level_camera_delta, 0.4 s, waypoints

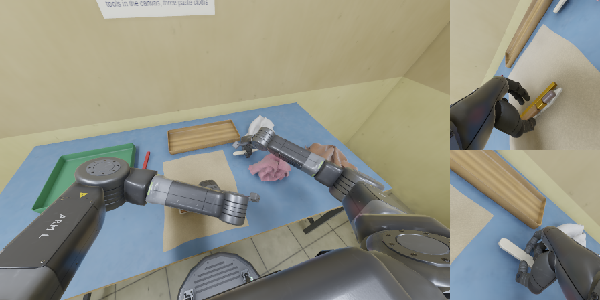R 107 594 515, 0 100 1, -25 -1 97, 7, tips 18 31 106, 18 62 108, 7 44 64, -10 41 57, -21 41 51. L -71 559 249, -37 93 -3, 35 10 -93, 34, tips 15 -22 124, 23 -71 125, 6 -71 125, -10 -40 66, -21 -39 60. Base. Camera 600, 0 74 67, 100 -1 0

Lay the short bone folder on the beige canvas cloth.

R499481500500500500493t500508496i502490495m500501499r499503499l500500500 L504481502500500500500t500500500i500500500m500500500r500500499l500500500 B500500500
